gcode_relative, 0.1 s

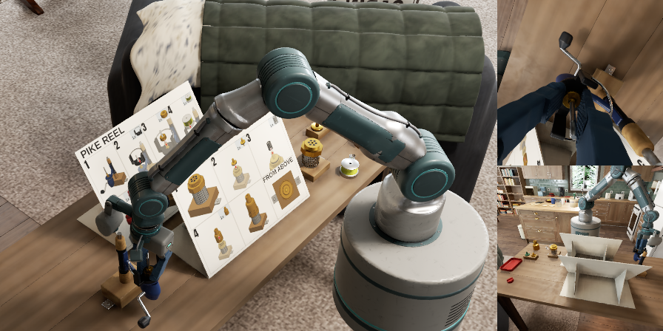R 388 513 145, 10 3 -99, 95 30 11, 22. Base. Camera -522 1134 1410, 52 -55 -66, -70 -71 3

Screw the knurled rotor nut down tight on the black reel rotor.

G91 G1 X0.1 Y-0.5 Z-0.1 A0.1 B-0.2 C-1.3 S9.1
